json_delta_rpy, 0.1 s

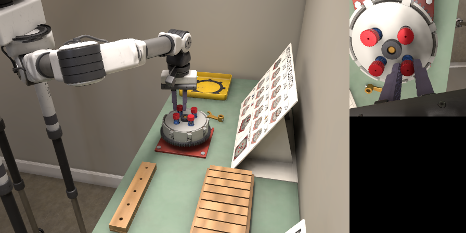R 649 132 118, 0 0 -100, -99 -17 0, 20. Base. Camera 895 -813 685, -23 82 -53, 97 25 -3

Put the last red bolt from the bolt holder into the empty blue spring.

{"arm": {"position": {"x": -0.4, "y": -0.1, "z": -0.1}, "rotation": {"roll": 0.0, "pitch": 0.0, "yaw": 11.2}, "grip": 0.31}}
